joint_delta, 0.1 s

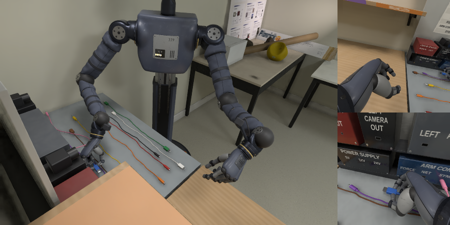R joints 9 41 -37 99 -3 -53 108, 542 -266 32, 38 36 -85, 69 -73 0, 5, tips 17 33 107, 18 59 110, 6 45 63, -10 43 56, -22 42 51. L joints 40 16 1 64 63 -81 -6, 646 190 204, -21 -67 -71, -96 29 0, 17, tips 15 -24 125, 15 -69 125, 6 -43 74, -10 -40 66, -21 -39 60. Torso joints 761. Base. Camera 1110 37 786, -81 0 -59, -4 100 6

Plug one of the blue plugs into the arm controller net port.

R495468512506455430549495t501507497i502490495m500500500r500499501l500500500 L500500500500500500500499t500500500i500500500m500500500r500500499l501501500 B500500500
